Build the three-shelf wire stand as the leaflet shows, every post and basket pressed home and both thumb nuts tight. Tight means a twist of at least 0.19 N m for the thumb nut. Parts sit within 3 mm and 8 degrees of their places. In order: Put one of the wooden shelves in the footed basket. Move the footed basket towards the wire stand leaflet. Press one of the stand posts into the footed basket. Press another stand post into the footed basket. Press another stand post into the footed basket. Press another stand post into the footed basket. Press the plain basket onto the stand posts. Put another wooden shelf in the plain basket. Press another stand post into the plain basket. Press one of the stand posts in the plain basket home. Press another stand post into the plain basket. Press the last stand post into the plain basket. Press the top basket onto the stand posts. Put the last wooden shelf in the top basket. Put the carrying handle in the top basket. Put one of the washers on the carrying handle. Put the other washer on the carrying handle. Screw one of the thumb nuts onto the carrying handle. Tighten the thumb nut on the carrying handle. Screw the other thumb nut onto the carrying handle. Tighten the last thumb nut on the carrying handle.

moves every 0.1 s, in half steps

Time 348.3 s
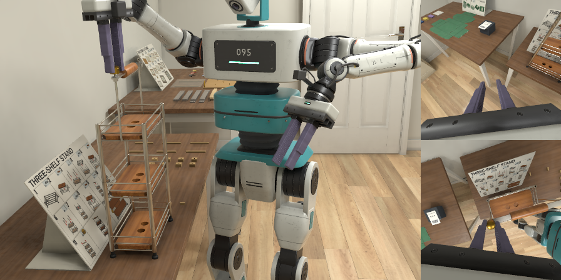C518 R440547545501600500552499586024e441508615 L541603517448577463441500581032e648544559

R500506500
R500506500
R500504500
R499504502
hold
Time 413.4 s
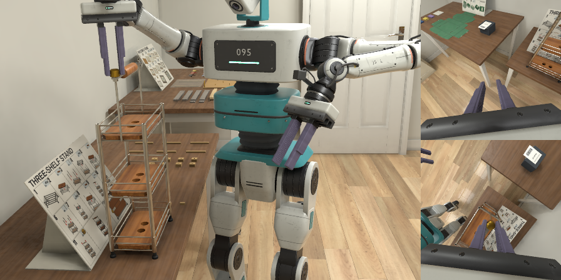C518 R439549545500600498405499468033e437512615 L541603517448577462441500581032e648544559

hold
hold
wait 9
R500500500500490500500
R500500500500466500500
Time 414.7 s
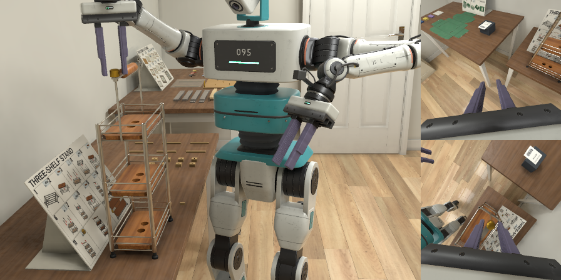C518 R439549545500600498406499465038e437512615 L541603517448577462441500581032e648544559

R500500500500446500500
R500500500499440502500
R500500500499440502500
R500500500500438500500
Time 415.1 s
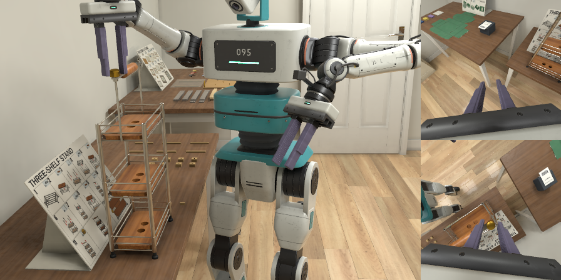C518 R439549545500600498429498429038e437512615 L541603517448577462441500581032e648544559

R500500500502438501500
R501500498501438503500
R500500500499440502500
R500500500500440500500
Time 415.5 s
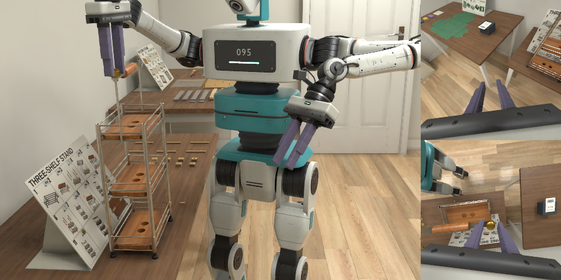C518 R439549545500600498468498405038e437513614 L541603517448577462441500581032e648544559

R500500500500438500500
R501500498500438500500
R500500500499438502500
R500500500499438502500
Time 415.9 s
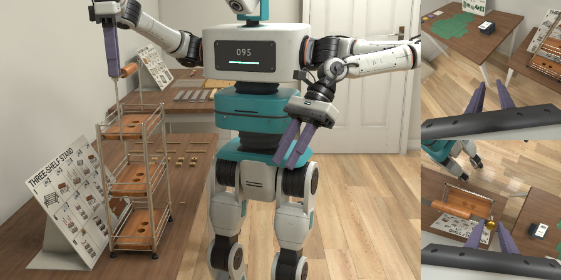C518 R439549545501600498515498401038e437514614 L541603517448577463441500581032e648544559

R500500500500440500500
R500500500500440500500
R500500500499438502500
R499500502499438502500
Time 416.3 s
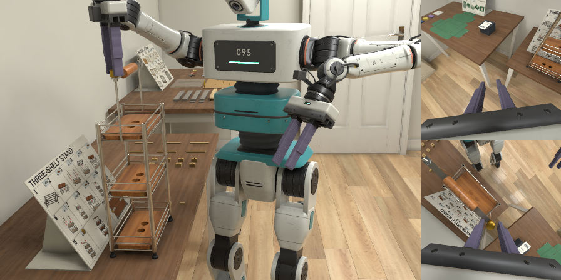C518 R439549545501600498557498418038e436515614 L541603517448577463441500581032e648544559

R500500500500438500500
R500500500502440501500
R500502500501440503500
R498500499499438502500
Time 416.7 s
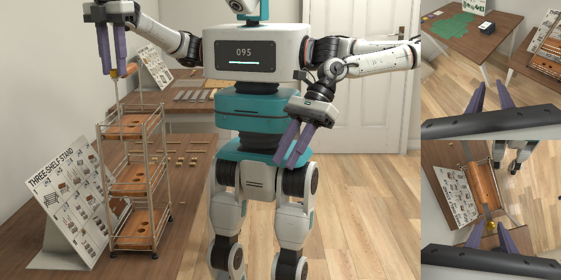C518 R440549545501600499588499452038e436515613 L541603517448577463441500581032e648544559

R498500499500438500500
R500500500500438500500
R503500499500438500500
R500500500499440502500
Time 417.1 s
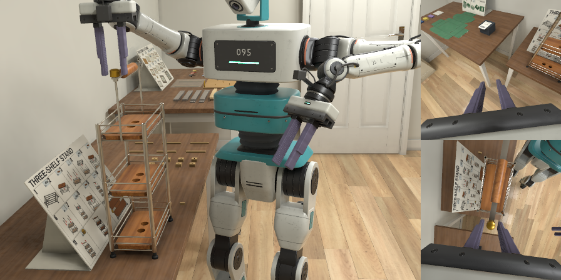C518 R439549545501600499600499498038e436516613 L541603517448577463441500581032e648544559

R500500500499440502500
R500500500500448500500
R500500500500472500500
hold
